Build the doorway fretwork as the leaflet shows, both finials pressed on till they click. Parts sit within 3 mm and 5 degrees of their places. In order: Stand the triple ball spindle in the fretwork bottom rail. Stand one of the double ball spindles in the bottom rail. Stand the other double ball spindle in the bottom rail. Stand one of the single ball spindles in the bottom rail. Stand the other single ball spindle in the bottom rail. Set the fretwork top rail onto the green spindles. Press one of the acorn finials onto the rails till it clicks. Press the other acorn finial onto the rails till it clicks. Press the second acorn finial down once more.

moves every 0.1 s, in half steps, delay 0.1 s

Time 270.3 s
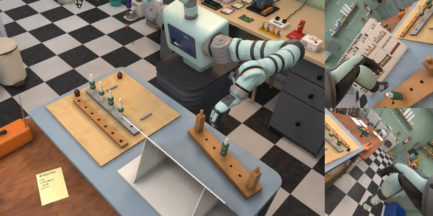C544 R419680615500600501424501435081t513490603i518589604m503590605e477651691 L555705445499600497583502556030t512482604i518440605m503439606e631671505

L427494550
L425496552500498500500
L423494552
L421494550
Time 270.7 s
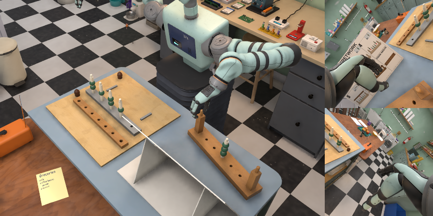C544 R419680615500600501424501435081t513490603i518589604m503590605e477651691 L539704456499600498582502557030t512482604i518440605m503439606e626671499

L419496550
L419496552502498500500
L419498554e423514450
L419500554500498502500e420512456
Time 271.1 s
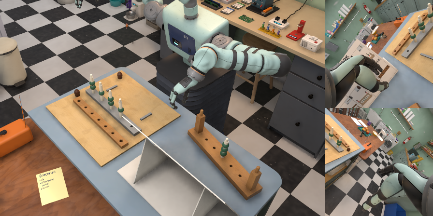C544 R419680615500600501424501435081t513490603i518589604m503590605e477651691 L521704467500600498581501558030t512482604i518440605m503439606e613676487

L418498548e410512461
L416500542
L416500540500498500500
L416498540
